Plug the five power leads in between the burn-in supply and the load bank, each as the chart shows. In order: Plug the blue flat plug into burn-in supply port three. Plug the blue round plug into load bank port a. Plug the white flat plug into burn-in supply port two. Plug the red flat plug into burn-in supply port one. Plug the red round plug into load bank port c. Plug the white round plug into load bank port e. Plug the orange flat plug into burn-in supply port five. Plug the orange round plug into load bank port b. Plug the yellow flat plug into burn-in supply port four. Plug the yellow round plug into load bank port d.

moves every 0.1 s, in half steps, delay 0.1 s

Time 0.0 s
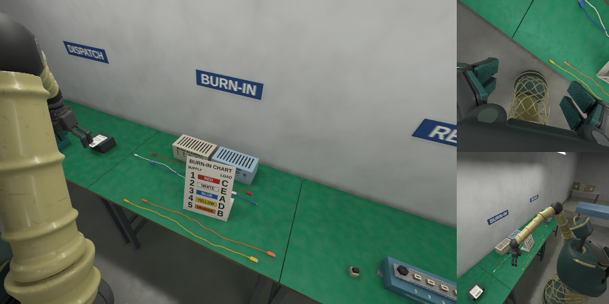C541 R345645416500600500600500491112e411529334

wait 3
Re498492504
Re496488508
R500502500e496484508
Re494484509
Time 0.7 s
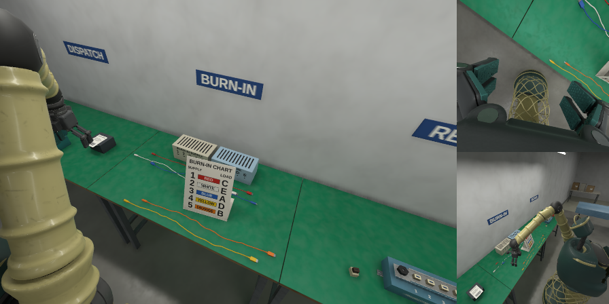C541 R345645416500600500600500491112e410527335

Re495480511
Re493478512
Re492476513
Re490474514
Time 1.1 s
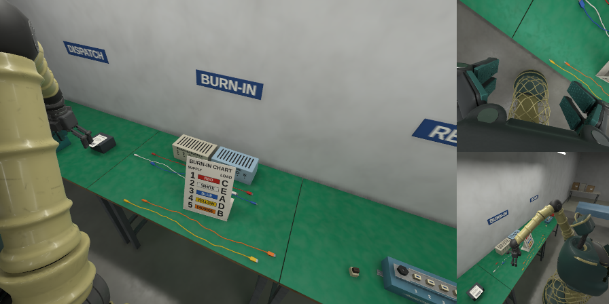C541 R345645416500600500600500491112e409523337

Re489472517
Re489472517
Re489472517
Re489472517
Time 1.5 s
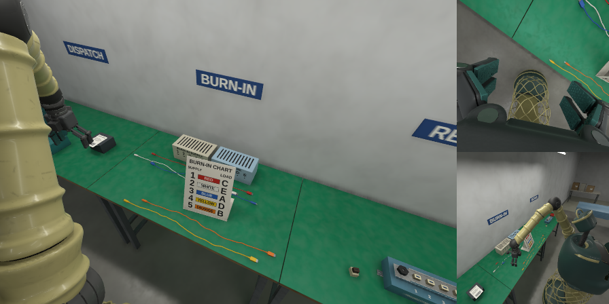C541 R345645416500600500600500491112e407516341

Re488472518
Re488472518
Re488472518
Re488472518
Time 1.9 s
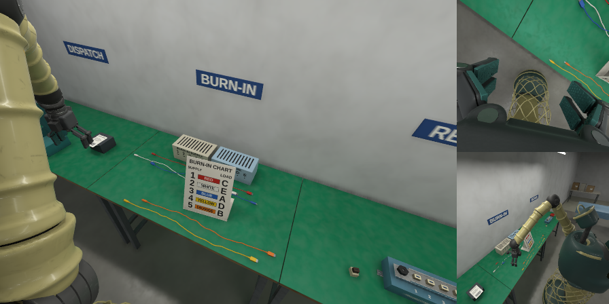C541 R345645416500600500600500491112e404510345

Re486474519
Re488474518
R499500498e488474518
Re486476519
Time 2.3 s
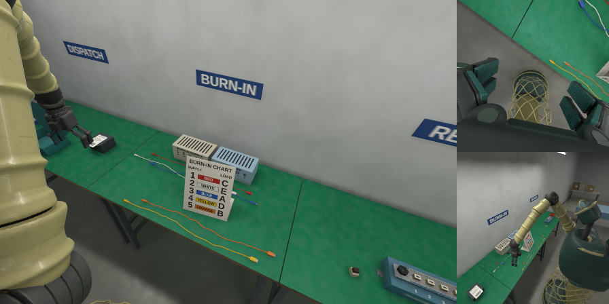C541 R345645416500600500600500491112e401505349

Re485476517
R500498500e488478515
Re492482513
Re492486510
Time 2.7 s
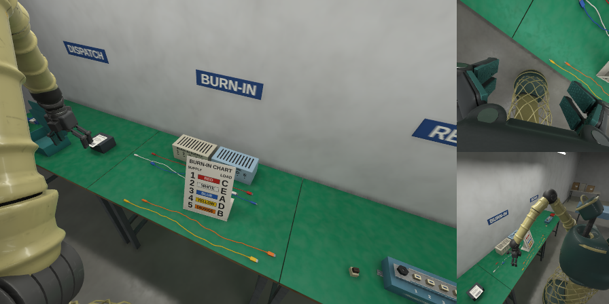C541 R345645416500600500600500491112e399500353

R500498500
Re496492505
hold
hold
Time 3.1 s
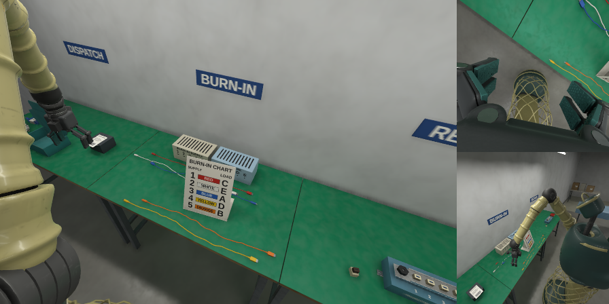C541 R345645416500600500600500491112e398499354

hold
hold
hold
Re515500512
Re532504520
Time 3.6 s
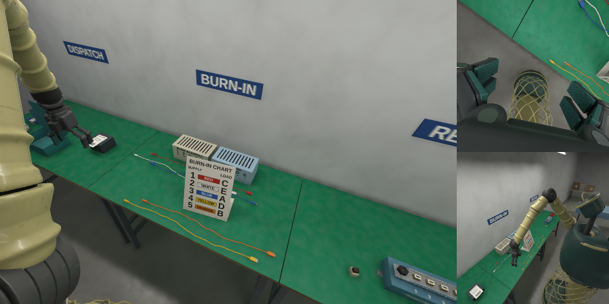C541 R345645416500600500600500491112e399499355

Re536508522
hold
hold
hold
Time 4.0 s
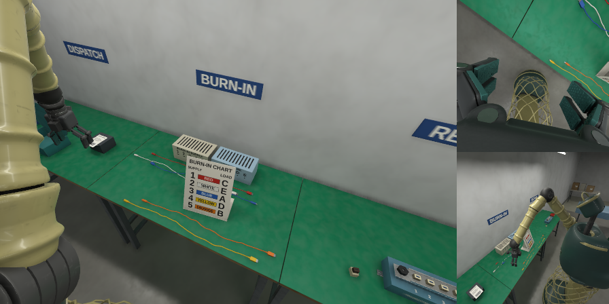C541 R345645416500600500600500491112e403500357

B501500500
B508500500
B521500500
B535500499
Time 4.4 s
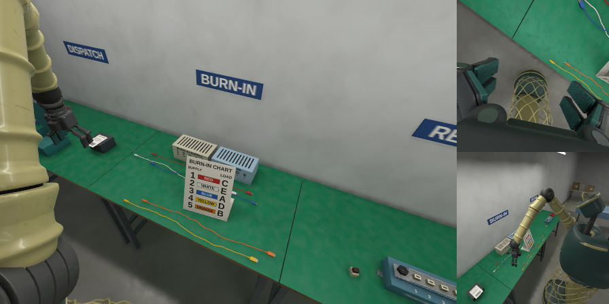C541 R345645418500600501600500491112e404500362

B544500499
B549500499
B547500499
B540500499
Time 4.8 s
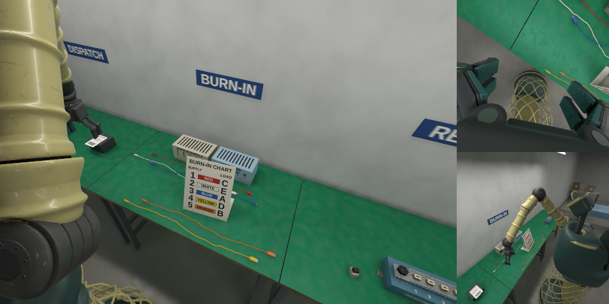C541 R348645438500600500600500491112e406500381

B528500499
B514500500
hold
hold
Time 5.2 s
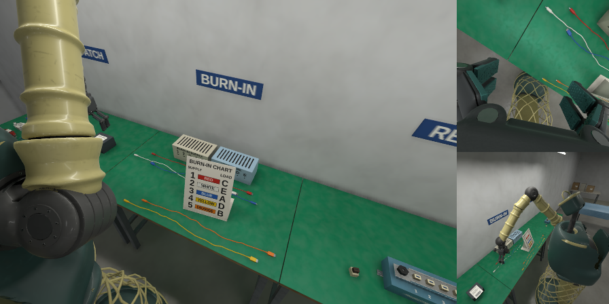C541 R349646448500600500600500491112e407500389

hold
hold
hold
hold
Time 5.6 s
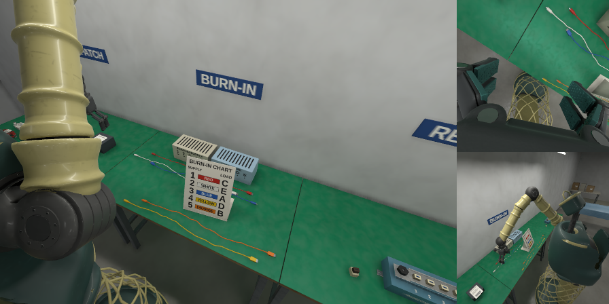C541 R349645448500600500600500491112e407500389

hold
R512506507500494500494
R526516521500488500482
R544526533500482500500
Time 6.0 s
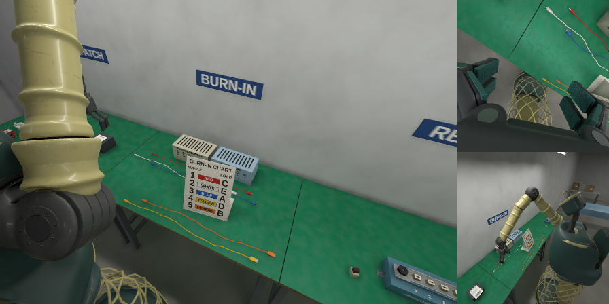C541 R350646448500600500600500494108e409501391

R557532539500476500479
R565542541500470500500
R568548544500468500483
R563554545500468500500
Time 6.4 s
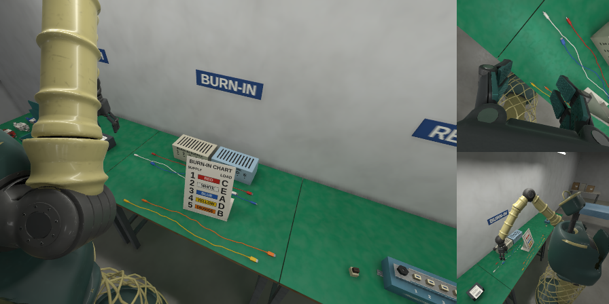C541 R363654457500600500599500514077e420509400

R561558546502468499486e554552546
R559564542502468499500
R555568540502468499489
R555572540503468501500
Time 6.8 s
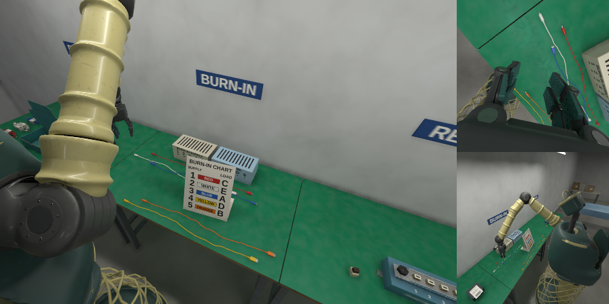C541 R376667467500600500593500537052e432521410

R553576537501468502492
R547580534500470500500
R540586531502470499495e528576539
R531588525502470499500
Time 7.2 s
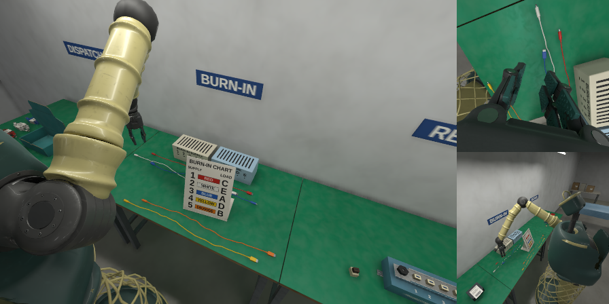C541 R387684475500600499581501558034e440537419

R528588520502470499500
R523588516503472501500
R516592513501474502500
R508582509500480500500
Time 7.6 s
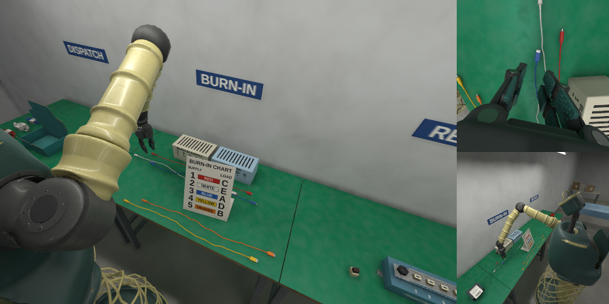C541 R393704479500600500567500575032e444554425

R501568504502486499497e495556518
R498550501503488501500e498540511
R502534499503492501500e498530508
R502516499e499512503
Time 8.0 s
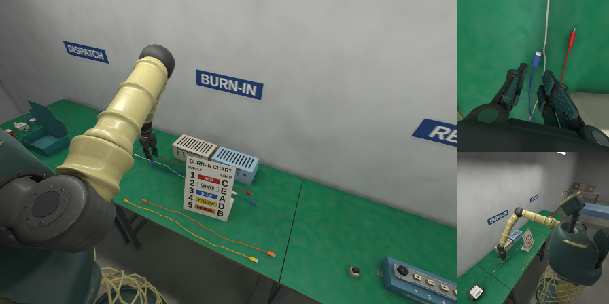C541 R394718480500600500558500581029e443564428

Re494502502
R500500500
hold
hold
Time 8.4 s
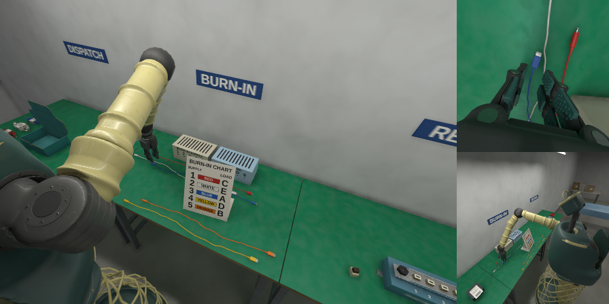C541 R394720480500600501557500582029e443565428

hold
hold
R498510501
R495522503500500500495
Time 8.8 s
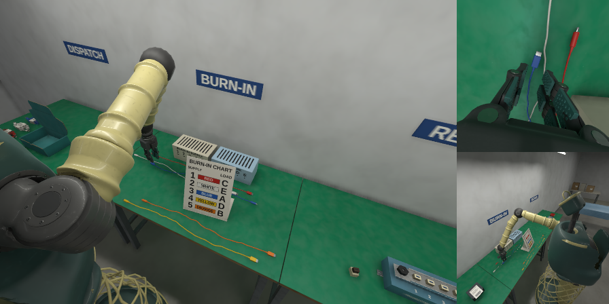C541 R394720480500600501558500582029e443565429

R496534505497502499500
R496538505497502499496
R498532504500502500500
R499524503
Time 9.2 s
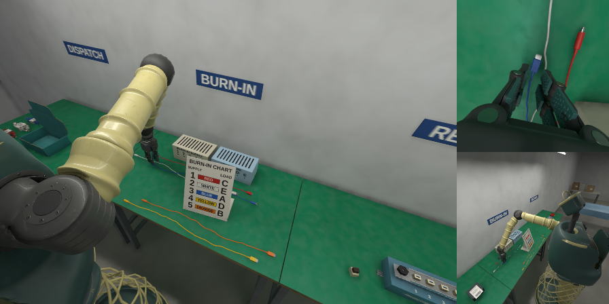C541 R393727481500600499558501581023e441572430

R500512500
hold
hold
hold
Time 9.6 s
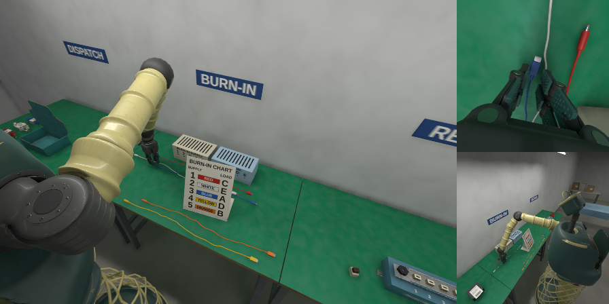C541 R394729481500600500559500581023e440573430

hold
hold
R498498501
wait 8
R499502498
R499506498
R501508497
R501510497
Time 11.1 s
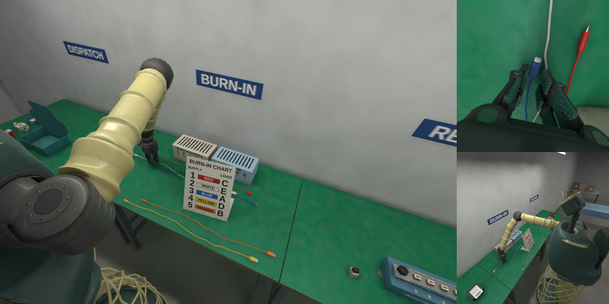C541 R393730481500600500559500581023e440574431

R501512497
R499512498
R500508500
R500506500
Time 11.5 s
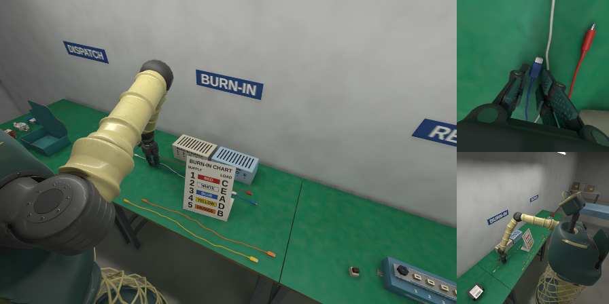C541 R393733481500600500559500581023e439576431

R500504500
R499504498
R499504498
hold
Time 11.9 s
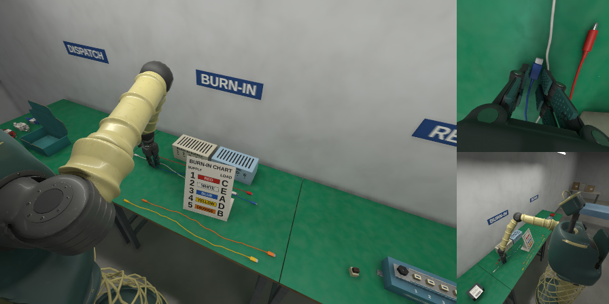C541 R393733481500600500559500581023e439576431

R500500500
hold
hold
hold
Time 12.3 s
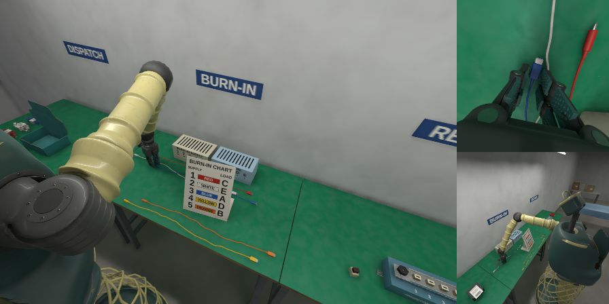C541 R393733481500600500559500581023e439576431

hold
hold
hold
R500500500500500500477
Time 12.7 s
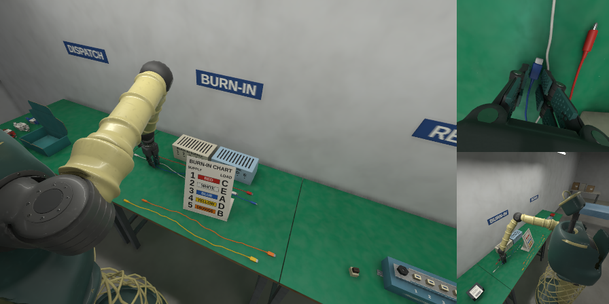C541 R393733481500600500559500581023e439576431

R497500499
hold
hold
hold
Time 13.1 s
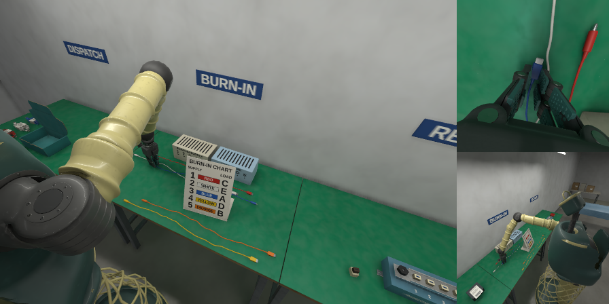C541 R393733481500600500559500581015e439576431

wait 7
R502500499
hold
hold
hold
R502484499
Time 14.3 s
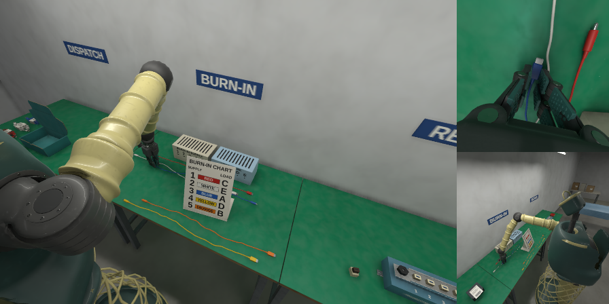C541 R393733481500600500559500581015e439576431

R505466497
R513448494500504500500
R521442488500510500500
R532454486500520500500
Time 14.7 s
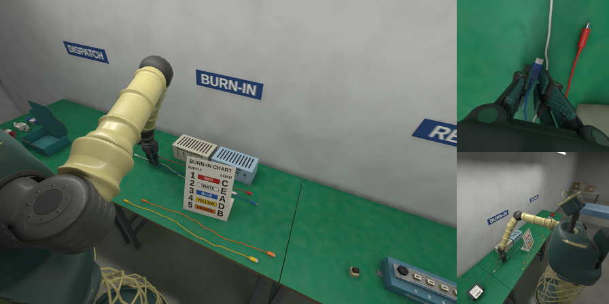C541 R395725480500600500560500580015e441566429

R542476484500530500500
R545490485498534501500
R544494487497534499500e519482492
R539492491499536498500e514482493
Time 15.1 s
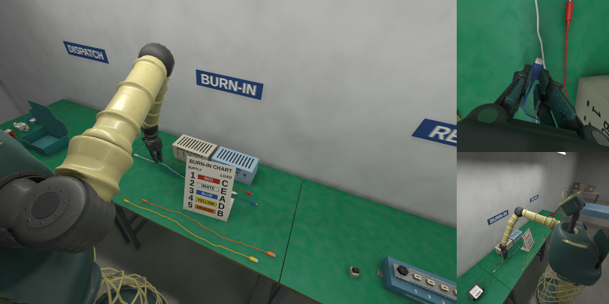C541 R404720477499600500576500564015e445560427

R537492490500536500500e507480493
R537494487500534500500e506482494
R537494487499534498500e506482494
R540494488499534498500
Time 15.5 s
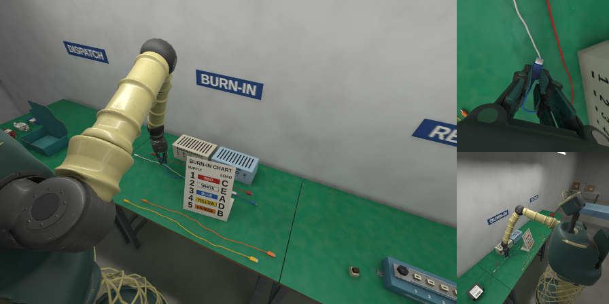C541 R413719474500600500591500542015e446556425

R540498488500534500500
R543500488500534500500
R544500490500534500500
R544502490500534500500
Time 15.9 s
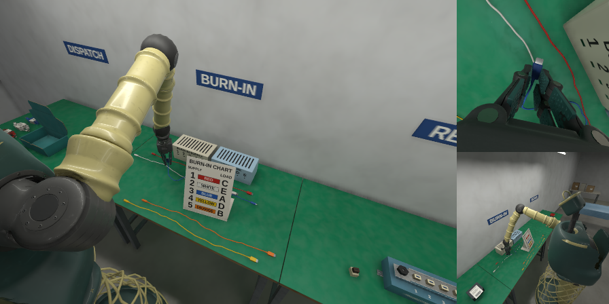C541 R422718472500600500598500517015e449553424

R542502491499534498500
R541504492499534498500
R539506493502534499500
R541506497502534499500
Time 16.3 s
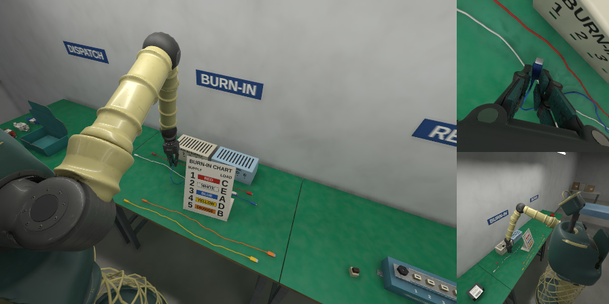C541 R431719470500600500600500491015e450552424

R542506501500534500500
R537508502500530500500
R533510500500524500500
R524506501500518500500
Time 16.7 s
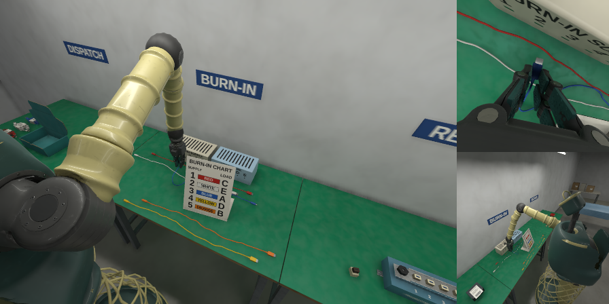C541 R440721470500600500595500468015e453553424

R514504500500514500500
R507502500
hold
hold
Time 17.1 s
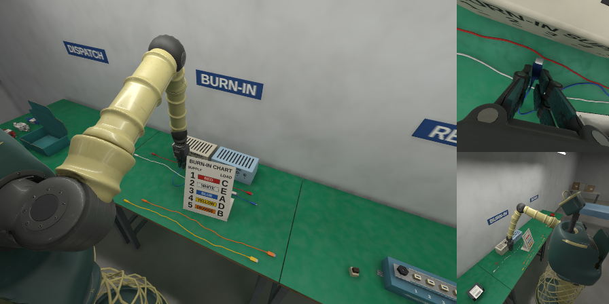C541 R443722470500600500592500460015e454554424

hold
R503502512e512508499
R508502526500502500500
R512502528
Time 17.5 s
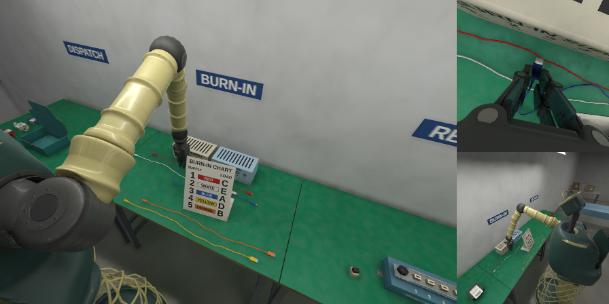C541 R444722473500600500592500460015e456556424

R510502522
R507502517
R503500512
hold
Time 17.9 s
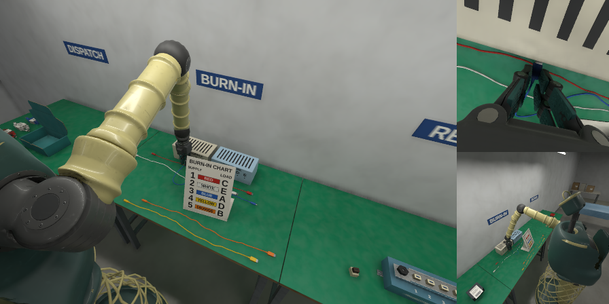C541 R445723477500600500591500459015e457558424

hold
R500500500
hold
R500498500
R502496503
R506496506500498500500
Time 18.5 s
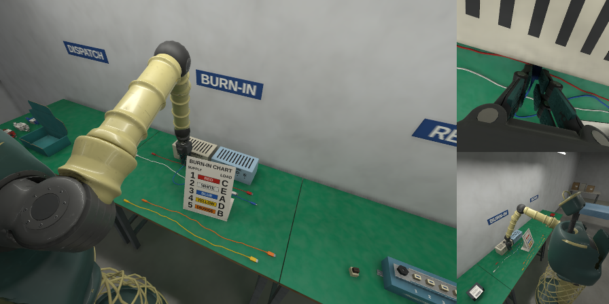C541 R445723478500600500591500460015e458558424

hold
hold
hold
hold
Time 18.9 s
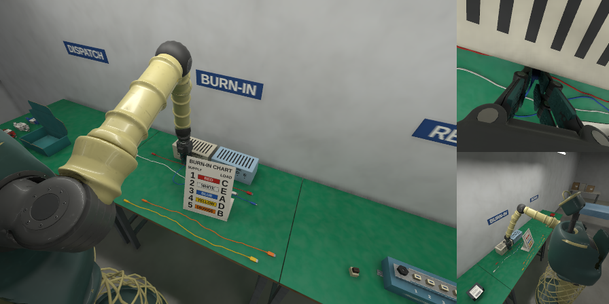C541 R446722478500600500592500460015e458558424

R499500503
R501500504
hold
R502500503
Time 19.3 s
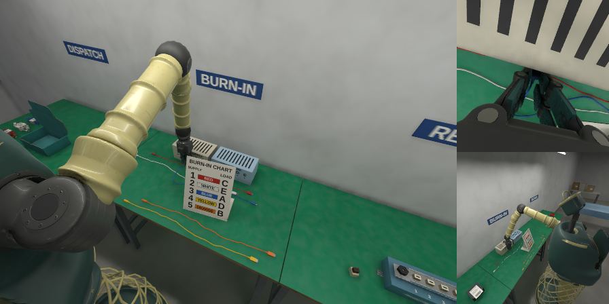C541 R446722479500600500592500460015e459558424

hold
R501500504
hold
R502500503
hold
R502502506
R500500507
R502500503
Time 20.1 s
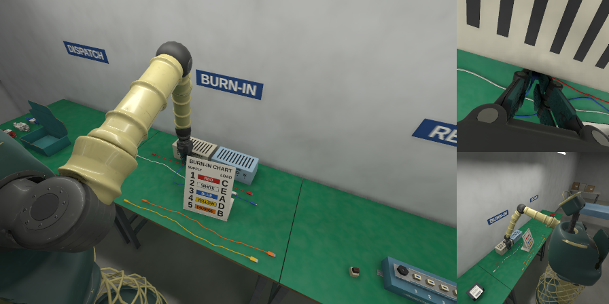C541 R446722479500600500592500460015e459559424

hold
R503498505
hold
R504500507
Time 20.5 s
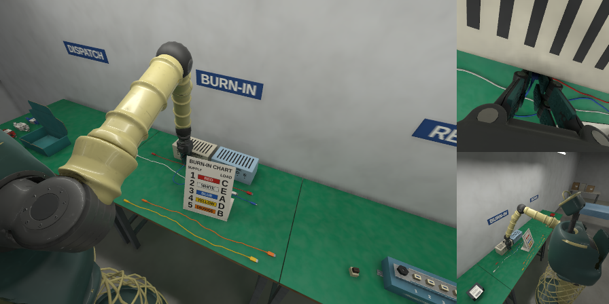C541 R446722479500600499592500460015e459559424

hold
R503500508500500500500
R504498509
R504500509500500500500
R504500509500500500500
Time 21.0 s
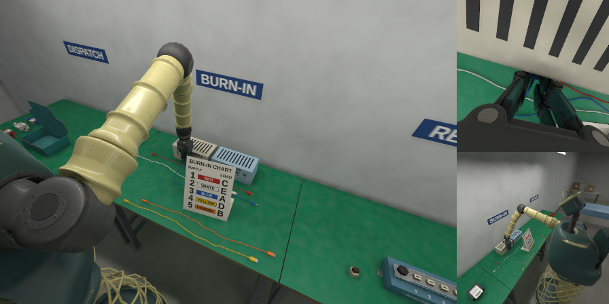C541 R447722479499600498592500461015e460559424

R504500509498500501500
R503500508498500501500
R503500508
R504500509500500500500
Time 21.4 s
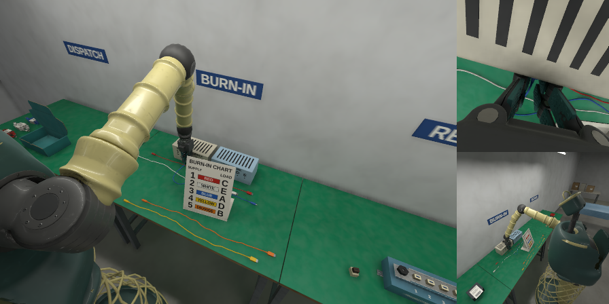C541 R447722480499600497592500461015e462560423

R504502509498500501500
hold
R504502509500500500500
R504500509497502499500
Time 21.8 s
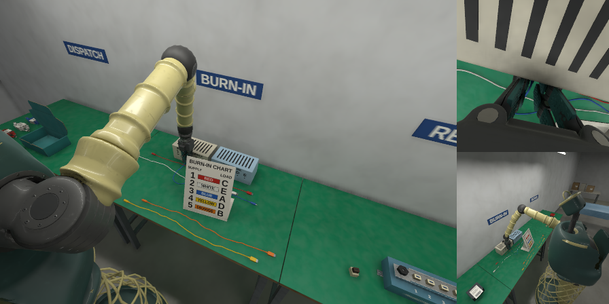C541 R447722480498600495592500461015e463561423

R505500511
R505502511500500500500
R505500511500500500500
R500502500
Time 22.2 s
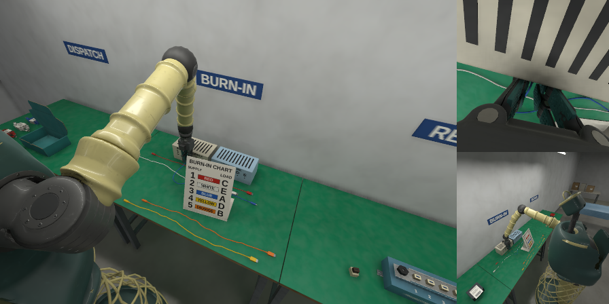C541 R447721480497600492592499460015e464562423

R500502500
hold
hold
hold
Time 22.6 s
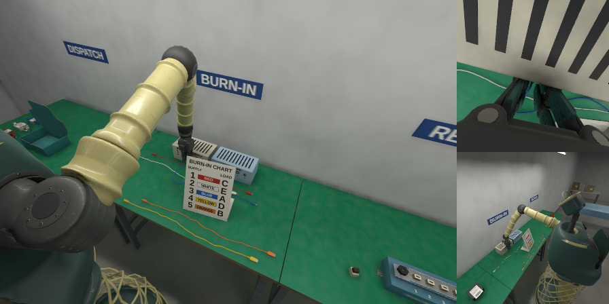C541 R447721480498600493592499460015e463561424

R500502500502500499500
R500502500504500499500
R500502500506500498500
R500502500505500497500
